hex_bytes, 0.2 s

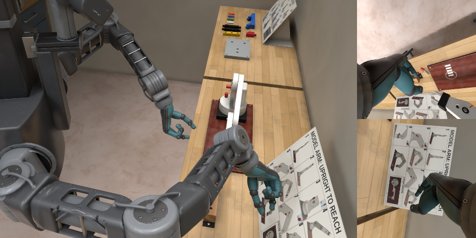R 268 767 576, 18 71 -68, 81 28 51, 15, tips 15 26 124, 15 68 125, 6 43 74, -10 40 66. L 65 806 933, 89 43 -14, 46 -85 27, 17, tips 15 -24 124, 15 -69 125, 6 -43 74, -10 -40 66. Base. Camera 978, 2 63 78, 100 -3 0

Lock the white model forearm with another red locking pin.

800800800800800800D6D8008008008008008008008008008008008007E27A88298987F39BBD31800800800800800800800800800800800800800800800
